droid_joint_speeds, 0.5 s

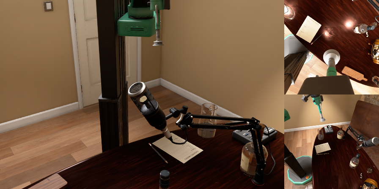R joints 73 18 -5 112 2 44 -75, 195 -428 549, 8 -17 -98, -1 -99 17, 40. Torso joints 995. Camera 292 -1478 846, -13 89 -43, 99 15 1

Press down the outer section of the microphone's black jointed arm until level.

[-0.15, 0.49, 0.01, -0.56, 0.00, -0.27, 0.15, 0.00, 0.000]
